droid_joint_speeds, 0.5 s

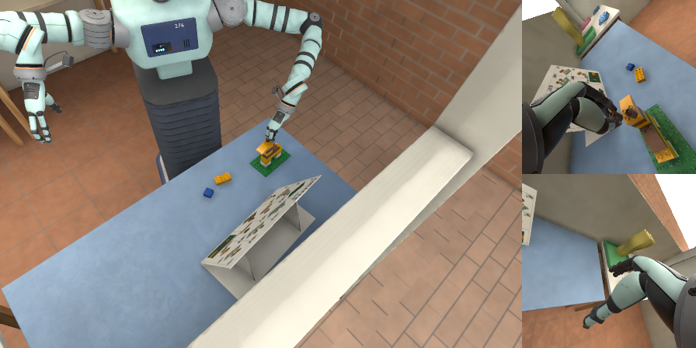R joints 97 100 -66 113 -126 101 -154, 450 -379 484, 0 0 -100, 94 -34 0, 81, tips 13 -10 103, 18 89 104, 3 89 105. L joints 45 79 -54 111 105 -49 -7, 444 265 185, 0 1 -100, -58 82 1, 9, tips 13 -28 104, 18 -51 105, 3 -48 105. Torso joints 300. Camera 1169 -124 1156, -50 24 -83, 36 93 6

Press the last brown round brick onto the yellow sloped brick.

[0.00, 0.00, 0.00, 0.00, 0.00, 0.00, 0.00, 0.00, 0.000, 0.000, 0.000, 0.000, 0.000, 0.000, 0.000, 0.000, 0.000, -0.03, 0.00, 0.00, 0.00, -0.01, 0.03, -0.03, 1.00, 0.000, 0.000, 0.000, 0.000, 0.000, 0.000, 0.000, 0.000, 0.000, 0.000]
